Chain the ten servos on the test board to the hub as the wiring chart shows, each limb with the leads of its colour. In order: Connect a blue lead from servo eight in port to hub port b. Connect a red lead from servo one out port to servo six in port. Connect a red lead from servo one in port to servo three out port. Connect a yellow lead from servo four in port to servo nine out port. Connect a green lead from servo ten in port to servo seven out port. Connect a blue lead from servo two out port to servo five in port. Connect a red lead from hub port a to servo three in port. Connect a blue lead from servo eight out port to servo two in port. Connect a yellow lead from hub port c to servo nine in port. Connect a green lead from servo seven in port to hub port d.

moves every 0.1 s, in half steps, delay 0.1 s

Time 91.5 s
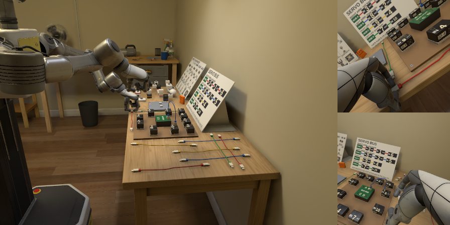C520 R470568502495591542599500512016t516528622i518573623m507547580r489543571e412527395 L444629605500600500401500487005t517464622i519434623m507453580r489456571e363556668

hold
Lt501495500i501505500
Lt500493498i501507497m500500499r500500499
L498502500t501486494i502514492m500500496r500500497
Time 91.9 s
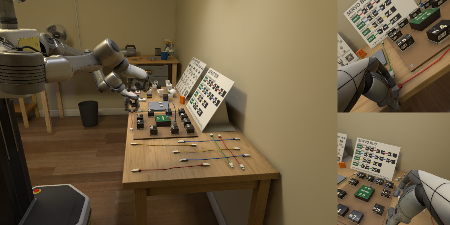C520 R470568502495591542599500512016t516528622i518573623m507547580r489543571e412527395 L444629605500600500401500487001t518462623i519436624m507453580r489456571e363556668

Lt502480490i504520488
Lt502480491i504518489m500500496r500500497
Lt502479491i504519490m500500497r500500497
Lt502479491m500500497r500500497
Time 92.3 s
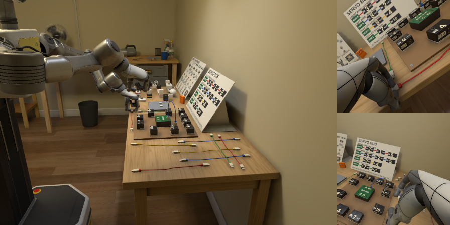C520 R470568502495591542599500512016t516528622i518573623m507547580r489543571e412527395 L444630605500600500401500487000t518461622i519437623m507453575r489456567e363556668

L498500498t502479491m500500497r500500497
Lt502479491m500500497r500499497
Lt502479491m500500497r500499497
Lt502479491m500500497r500499497
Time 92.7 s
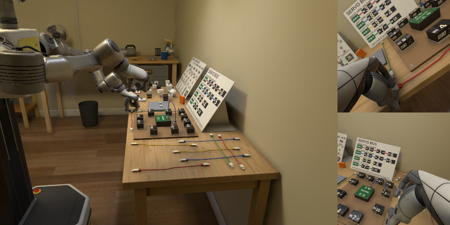C520 R470568502495591542599500512016t516528622i518573623m507547580r489543571e412527395 L444630605500600500401500487000t518461622i519437623m507453571r489455563e363556668

Lt502480491m500499497r500499498
Lt502479491
Lt502479491m500499499r500499499
L498498500t502479491
L498492500t502479491
